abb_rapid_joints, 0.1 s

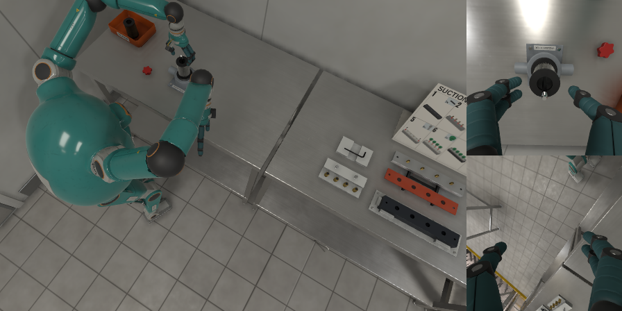R joints 169 74 -144 111 -49 99 173, 331 -324 1149, -28 -30 -91, 62 67 -41, 122, tips 0 -70 145, 12 69 146, -12 69 146. L joints 127 47 -98 79 -61 85 162, 527 91 1070, -1 0 -100, -32 95 0, 74, tips 0 48 145, 12 -43 147, -12 -44 147. Torso joints 459. Base. Camera 98 -716 2088, 27 27 -92, 76 -64 4
T_ROB_R: MoveAbsJ [169.2,73.9,-143.7,111.4,-49.3,99.0,172.7], vmax, fine, tool0;
T_ROB_R: g_MoveTo 121.6;
T_ROB_R: Set_thumb [0.0,-69.8,145.3];
T_ROB_R: Set_index [11.5,68.7,146.4];
T_ROB_R: Set_middle [-11.5,69.0,146.5];
T_ROB_L: MoveAbsJ [126.7,47.4,-97.7,79.1,-61.0,84.6,161.6], vmax, fine, tool0;
T_ROB_L: g_MoveTo 74.0;
T_ROB_L: Set_thumb [0.0,47.6,145.2];
T_ROB_L: Set_index [11.5,-43.3,146.6];
T_ROB_L: Set_middle [-11.5,-43.7,146.6];
Set_torso [458.8];
Set_base [0.0,0.0,0.0];

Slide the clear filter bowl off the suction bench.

T_ROB_R: MoveAbsJ [169.2,73.8,-143.7,111.4,-49.2,98.9,172.7], vmax, fine, tool0;
T_ROB_R: g_MoveTo 121.9;
T_ROB_R: Set_thumb [0.0,-69.7,145.3];
T_ROB_R: Set_index [11.5,68.1,146.9];
T_ROB_R: Set_middle [-11.5,69.1,147.3];
T_ROB_L: MoveAbsJ [130.0,49.0,-96.3,77.7,-59.0,89.4,160.6], vmax, fine, tool0;
T_ROB_L: g_MoveTo 81.8;
T_ROB_L: Set_thumb [0.0,50.2,145.1];
T_ROB_L: Set_index [11.5,-49.3,146.3];
T_ROB_L: Set_middle [-11.5,-49.3,146.3];
Set_base [-0.1,0.1,0.0];
